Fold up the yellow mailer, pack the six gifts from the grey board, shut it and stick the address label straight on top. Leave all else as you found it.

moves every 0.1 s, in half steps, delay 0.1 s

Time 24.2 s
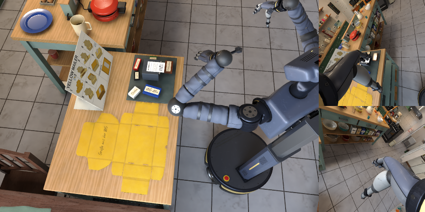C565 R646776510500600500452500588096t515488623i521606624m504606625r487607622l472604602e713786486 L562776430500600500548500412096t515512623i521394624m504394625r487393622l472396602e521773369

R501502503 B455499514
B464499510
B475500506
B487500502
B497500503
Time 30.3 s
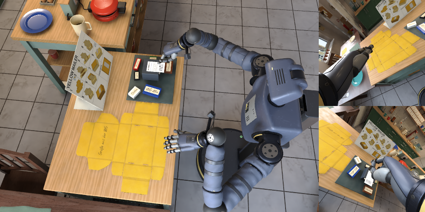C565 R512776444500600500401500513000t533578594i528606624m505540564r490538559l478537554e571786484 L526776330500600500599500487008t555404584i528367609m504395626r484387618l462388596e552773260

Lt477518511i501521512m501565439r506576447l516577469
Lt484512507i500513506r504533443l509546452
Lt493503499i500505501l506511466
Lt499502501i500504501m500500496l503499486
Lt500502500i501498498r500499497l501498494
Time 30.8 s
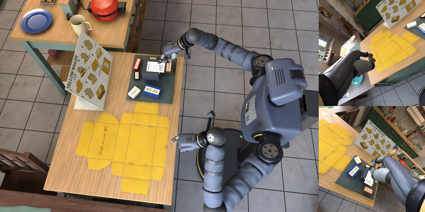C565 R512776444500600500401500513000t533578594i528606624m505540564r490538559l478537554e571786484 L526776330500600500599500487000t534420594i528394624m505460565r490463561l478464558e552773260

R492512494500500502500e504502504 L490510496t499501499i501496497l501500498e511500487
R481530487e510502510 L475522489500500502500t499501499i500495497l500499499e525498471
R469554477500498504500e517502515 L457540480500500504500i500495497r500500499e544498456
R456574468500498508500e514516509 L439556471502502506500i500496497e552508453
R448586464500498510500 L430566467502502508500i501496497e548522462
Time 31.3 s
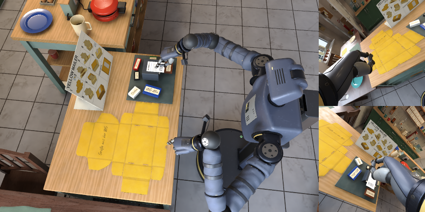C565 R505786440497600500401497512000t533578594i528606624m505540564r490538559l478537554e573787486 L517784326498600500599502486000t533422594i528394624m505460564r490462559l478462554e559774253

R446588465500496510500 L430570467502502508500i501496497
R444588467500496508500 L430570469502502508500i501496497
R446586467500498508500 L430572469500502508500
R446584467500498510500e494552466 L430570469500502508500i500496497
R446582465500498510500 L430568469502500508500i500496497
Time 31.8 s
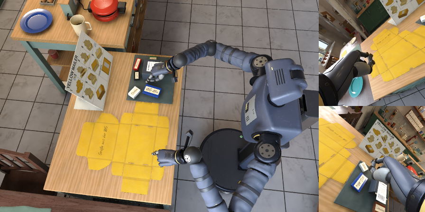C565 R492807432490600501401490510000t533578594i528606624m505540564r490538559l478537554e572796481 L500801319493600501598507484000t533422594i528394624m505460564r490462559l478462554e567780248

R448582464500498510500 L430568469502500508500
R450580466500498510500 L430566467500502508500i501496497
R452580468500496510500 L430566469500502508500i501496497
R451578470500496510500 L433568471502502508500i501496497
R453580470500498510500 L433568471502500508500i500496497
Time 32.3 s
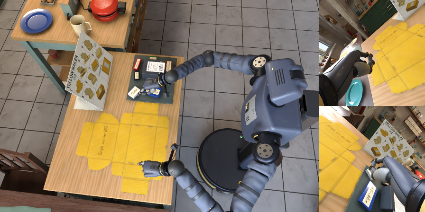C565 R478829423483598501402483507000t533578594i528606624m505540564r490538559l478537554e570807471 L482819310487599502598513483000t533422594i528394624m505460564r490462559l478462554e568786248

R455580470500498510500 L433566471500500508500i500496497
R461572472500498508500 L433562471500502508500i500496497
R465554480500498506500 L435562471502502508500i501496497
R479534487500500504500 L435562471502500508500i501496497
R492514494 L435564471500500508500i501496497
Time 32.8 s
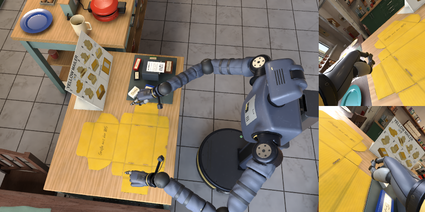C565 R467847416477597501403477505000t533578594i528606624m505540564r490538559l478537554e568815460 L462838301480598504596520482000t533422594i528394624m505460564r490462559l478462554e564794254

R498502500500500502500 L443554475500502508500i500496497
L455542482i500496497
R502498500 L473524489i501496497
L490510496i501496498
hold
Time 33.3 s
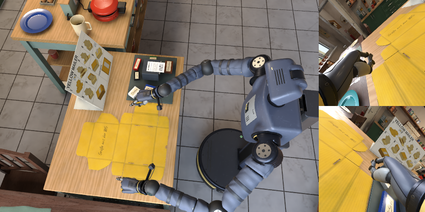C565 R466847416476597501403476505000t533578594i528606624m505540564r490538559l478537554e568815460 L452847297477597505595523481000t533422594i528394624m505460564r490462559l478462554e560798260

L502500500500500502500
L500498500
L500500500
R500514500e500498502 L500514500
R502534500 L502534500
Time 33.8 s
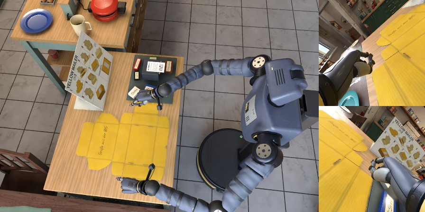C565 R466847416476597501403476505000t533578594i528606624m505540564r490538559l478537554e568815460 L452847297476597505595524481000t533422594i528394624m505460564r490462559l478462554e560799260

R502550500 L502550500
R504558498 L504560498500498500500
R504554500 L504554498
R504542498 L504544500
R510528498 L510528502
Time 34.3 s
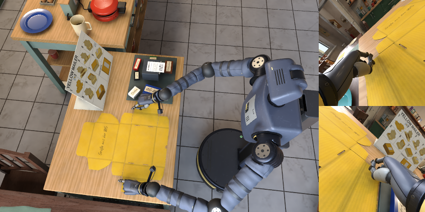C565 R467861415476597501403476505000t533578594i528606624m505540564r490538559l478537554e571819457 L452861297477597505595524482000t533422594i528394624m505460564r490462559l478462554e560804263

R520514497 L518514499i500496497
R524510497i501503498 L524508497i501498498
R520508497i501502498 L522506497i501499498
R526506497i501501498 L528506495i501499497
R538506496i501501498 L538504494
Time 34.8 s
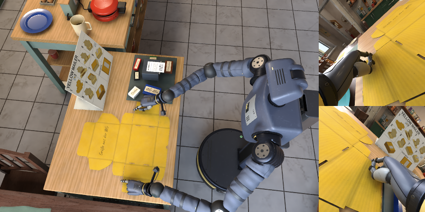C565 R472863414475597501403475505000t533578594i528611622m505540564r490538559l478537554e575822459 L458863296476597505595525482000t533422594i529388621m505460564r490462559l478462554e565805259

R552506494i501500497e527510525 L552502494i500506499
R562504493i501500497 L562502493i500502499
R568504493i501496498 L568502493i500498498
R570504493i501501497 L572502493i500501500
R570502493i500500499 L572500493i500503502
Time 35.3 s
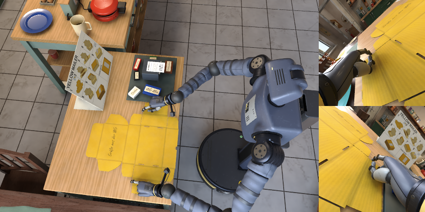C565 R488864412475597501403475505000t533578594i530612618m505540564r490538559l478537554e584826466 L474863294476597504595524482000t533422594i529387618m505460564r490462559l478462554e577803250

R572500493i500499501 L572500493
R570498493e535508522 L568502493500502498500i499503502
R566500493i500497502e533506520 L564502491i499504502
R558502491i499497502e531506515 L558502491
R550502492i499497502e527506511 L552504494i500504502
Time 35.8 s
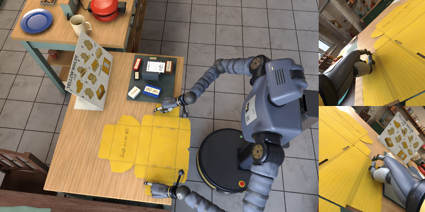C565 R506863410475597501403475505000t533578594i530613619m505540564r490538559l478537554e594829471 L491863292476597505595524482000t533422594i529389620m505460564r490462559l478462554e589797242

R538500496 L538504496
R526502497i499497502 L524504499i500502501
R502496502500498498500i499496502 L508490504i500503502
R478486509498492500500 L494472508i500505502
R469484516496482500500i500498501 L499452524i500503502
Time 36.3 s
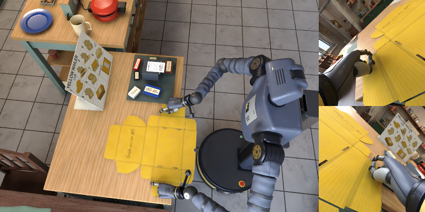C565 R510862410475597500403475503000t533578594i528609621m505540564r490538559l478537554e596828473 L497861292477597505595524481000t533422594i529391622m505460564r490462559l478462554e592793239

R475488521494472502500 L522436545500502500500i500499500
R481492523492466504500 L537440564498510496500
R483494523492464504500 L542454578498522492500e484486501
R481496521492462504500 L534476580498532490500
R479498521492464504500 L526492577497536488500
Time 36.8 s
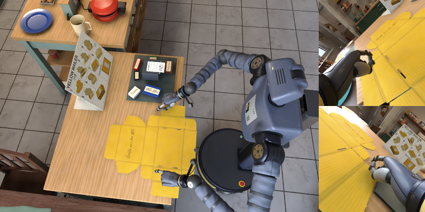C565 R505860415474596489406473478000t533578594i529609621m505540564r490538559l478537554e596821482 L504848307480598506593520471000t533422594i529391622m505460564r490462559l478462554e590789239

R481498521490464502500 L524500579497538486500
R483496521490464502500 L524500581497538488500
R485494519492468502500e469426530 L519498569498530490500
R489496515494478502500e467432520 L514500549498522492500
R491498512496484502500e471442511 L512500535500518494500
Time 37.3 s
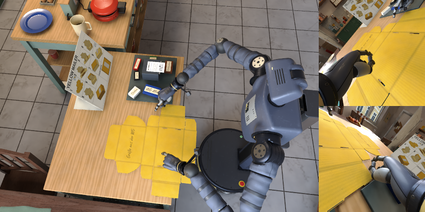C565 R500859420478594474419467452000t533578594i529609621m505540564r490538559l478537554e590801492 L511848328493600506581509441000t533422594i529391622m505460564r490462559l478462554e580796245

R494498510496484500500e476452507 L512500533500516494500
R491498512496484502500e478466501 L512498535500516496500
R487500517498484502500e490492496 L512500541498518494500
R487498513496482502500e502522492 L514500545498520492500
R490496508494478502500 L514498547498522492500
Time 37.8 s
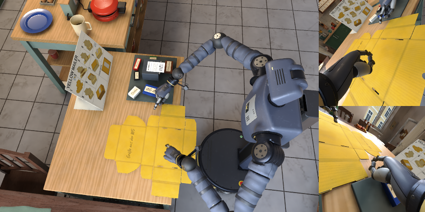C565 R497859423481593468427465441000t533578594i529609621m505540564r490538559l478537554e586796492 L514848338500600506570504429000t533422594i529391622m505460564r490462559l478462554e574800250

R494496506496484502500 L516498549498524492500
R498498504 L516498551498524492500
R500498500498498500500 L514500537500516494500
L507500516500508498500
R502500500500500500500
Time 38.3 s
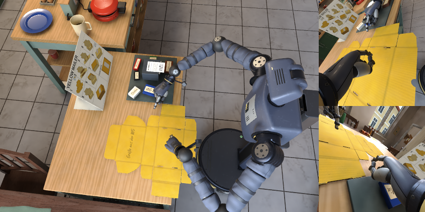C565 R496858424482592464432462437000t533578594i529609621m505540564r490538559l478537554e587801491 L518848348506600503557499418000t533422594i529391622m505460564r490462559l478462554e567803256

hold
R500500500
Lt500503504i499500500
Lt499520520i495501501m500499502r500500501
Lt493547531i491502502m501498505r500499503l500500501
Lt487570525i490503502m501498506r500500503l501499503
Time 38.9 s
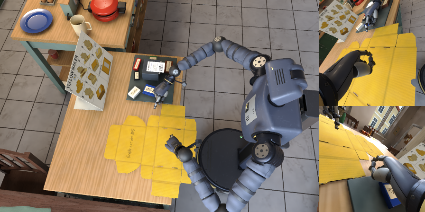C565 R496858424482592465432462437000t533578594i529609621m505540564r490538559l478537554e587801491 L518848348506600504557500418000t532434608i525391622m505460566r490462559l478462554e567803256

Lt486565510i492504501m501499506r500498505
Lt489545498m500498505r500499504l501500502
Li498501500r500499503l501500502
Lt497509497
Lr500499501l500500501
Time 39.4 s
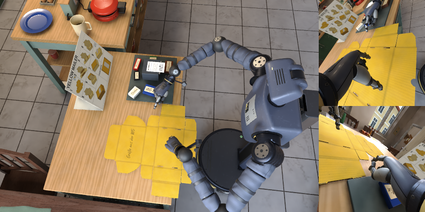C565 R496858424482592465432462437000t533578594i529609621m505540564r490538559l478537554e587801491 L518848348506600504557500418069t516509624i516395624m506457573r490461565l479462558e567803256

Ll500499501
hold
hold
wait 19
R498510496 L500514502t500494502i499505502
R496518494 L500528504t500490502i499510502
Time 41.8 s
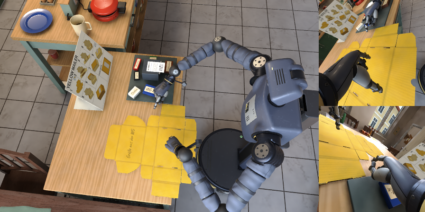C565 R496858424482592465432462437000t533578594i529609621m505540564r490538559l478537554e587801491 L518848348506600504557500418072t515512623i515395624m506457574r490460566l479461559e567803256

R496514494 L500538504t500491501i500510501
R498506498 L500538502
L502532502t500498500i500502500
L502526500t500499500i500500501
L502514500500500506500i500499500
